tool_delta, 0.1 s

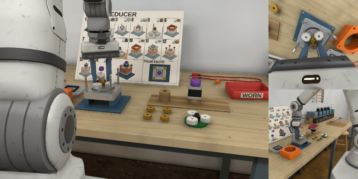R -107 259 785, 0 100 0, -96 0 -29, 34. Base. Camera 334, 0 35 94, 100 1 0

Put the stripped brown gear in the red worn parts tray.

R500500499500500500497
